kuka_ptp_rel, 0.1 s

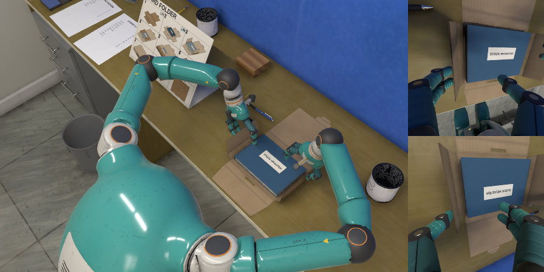R joints 112 66 -71 99 106 -74 -34, 542 -107 89, -1 34 -94, 0 94 34, 79, tips 0 -48 146, 12 48 147, -12 48 147. L joints 101 68 -56 112 -81 80 -22, 491 100 93, 1 -34 -94, 1 -94 34, 80, tips 0 49 145, 12 -48 147, -12 -48 146. Torso joints 329. Base. Camera -125 -554 1302, 34 50 -80, 77 -63 -7

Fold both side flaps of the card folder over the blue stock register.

R: PTP_REL {A1 0.21, A2 -0.58, A3 0.04, A4 -0.27, A5 -0.07, A6 -0.17, A7 0.15}
R: GRIP(77.6)
R: SET_thumb({thumb_x 0.0, thumb_y -1.1, thumb_z -0.7})
L: PTP_REL {A1 0.14, A2 -0.56, A3 0.01, A4 -0.23, A5 -0.16, A6 -0.18, A7 0.55}
L: GRIP(78.1)
